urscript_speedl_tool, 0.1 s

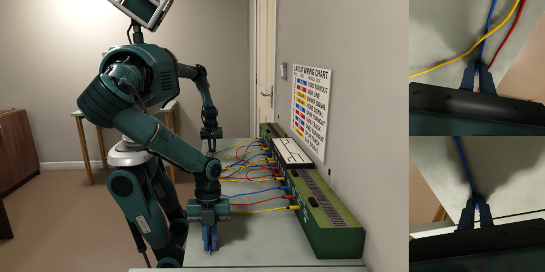R -11 493 607, -1 99 -17, 100 0 -4, 11. L 16 493 1344, 1 98 17, -100 1 5, 11. Base. Camera 508, -2 30 95, 100 5 0

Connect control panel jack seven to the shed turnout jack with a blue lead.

speedl(in_tool([0.000, -0.002, -0.025, 0.00, 0.00, 0.00]), a=5) # right
rq_move(255) # right
speedl(in_tool([0.001, 0.002, -0.030, 0.00, 0.00, 0.00]), a=5) # left
rq_move(255) # left
set_base([0.000, 0.000, 0.00])
